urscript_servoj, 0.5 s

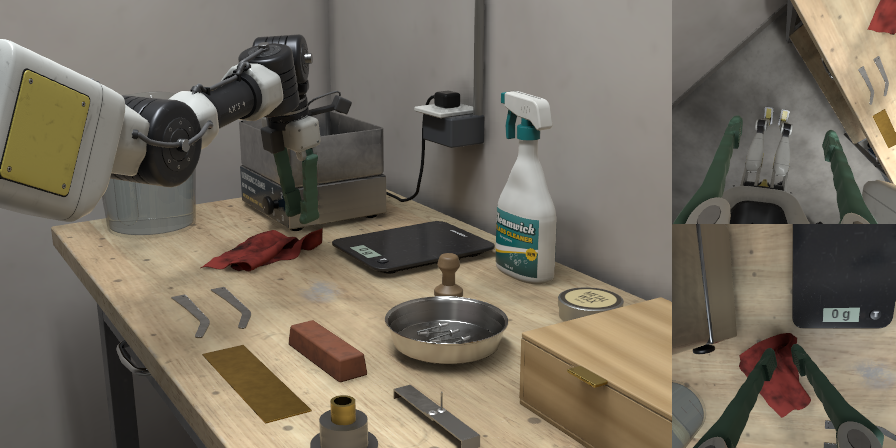R joints 90 9 6 40 -19 -93 44, 819 -403 973, 18 -3 -98, -59 -81 -8, 24. L joints 162 -1 -104 100 -66 43 -166, 433 -28 1208, 0 0 -100, 0 -100 0, 124. Torso joints 466. Camera -558 -918 1392, 91 30 -29, 31 -95 -3
servoj([1.5742, 0.1579, 0.1031, 0.6922, -0.3295, -1.6308, 0.7736]) # right
rq_move(205) # right
servoj([2.8356, -0.0153, -1.8121, 1.7458, -1.1526, 0.7426, -2.8888]) # left
rq_move(0) # left
set_torso([0.466])

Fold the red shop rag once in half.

servoj([1.3195, 0.0172, 0.1427, 1.1830, -0.3079, -1.8748, 0.9146]) # right
